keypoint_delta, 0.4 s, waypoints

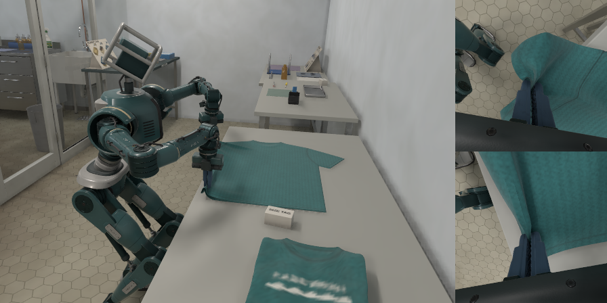R -57 626 1229, 0 100 0, 99 0 -15, 3. L -70 587 1684, -6 99 16, 93 0 38, 4. Base. Camera 1468, 1 37 93, 100 -3 0

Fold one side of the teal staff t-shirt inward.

R471498504503500501494500502 L478498501492498507501498510 B500500500
